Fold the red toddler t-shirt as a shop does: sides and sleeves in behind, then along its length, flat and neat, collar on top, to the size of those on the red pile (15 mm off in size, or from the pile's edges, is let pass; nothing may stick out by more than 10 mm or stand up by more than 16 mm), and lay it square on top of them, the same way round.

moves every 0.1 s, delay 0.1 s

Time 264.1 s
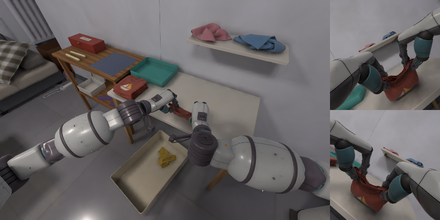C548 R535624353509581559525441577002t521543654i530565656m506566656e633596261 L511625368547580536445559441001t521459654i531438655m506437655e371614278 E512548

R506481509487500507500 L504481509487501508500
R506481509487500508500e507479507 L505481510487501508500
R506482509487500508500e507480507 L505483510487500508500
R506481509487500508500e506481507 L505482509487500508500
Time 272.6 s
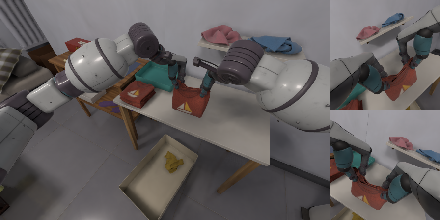C548 R540595361482598512535495594002t521542654i530564655m506566655e637573271 L515596375519598490435505424001t521459654i531438655m506438655e387582318 E512548

hold
hold
hold
hold
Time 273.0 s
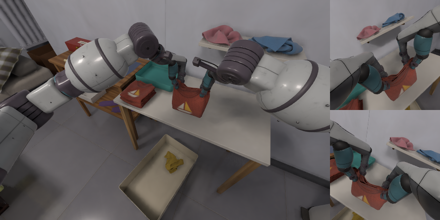C548 R540595360482598512535495594002t521542654i530564655m506566655e638573271 L515596375520598490435505424001t521459654i530438655m506438655e388582318 E512548

hold
hold
hold
hold
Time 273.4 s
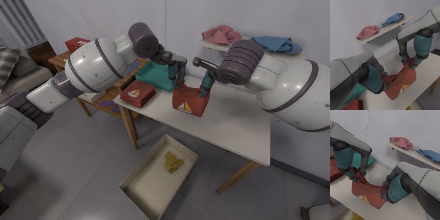C548 R540595360482598512535495594002t521542654i530564655m506566655e638573271 L515596375519598490435505424001t521459654i530438655m506438655e388582318 E512548

hold
hold
B500498500
B499496501
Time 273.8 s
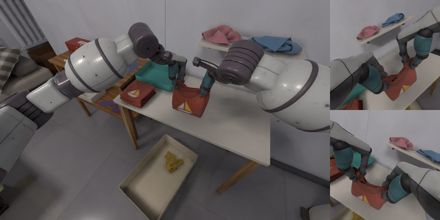C548 R540595360482598512535495594002t521542654i530564655m506566655e638573271 L515596375519598490435505424001t521459654i530438655m506438655e388582318 E512548

B499495502
B499495502
B500501500
hold
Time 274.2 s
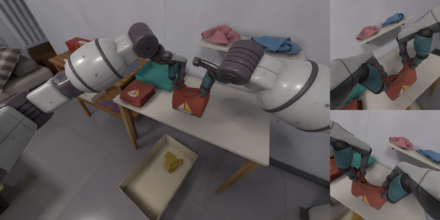C548 R540595361482598512535495594002t521542654i530564655m506566655e638573271 L515596375519598490435505424001t521459654i530438655m506438655e388582318 E512548

hold
hold
hold
hold
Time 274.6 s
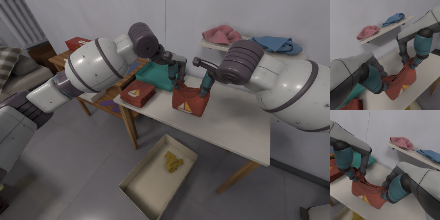C548 R540595360482598512535495594002t521542654i530564655m506566655e638573271 L515596375520598490435505424001t521459654i530438655m506438655e388582318 E512548

hold
hold
hold
hold
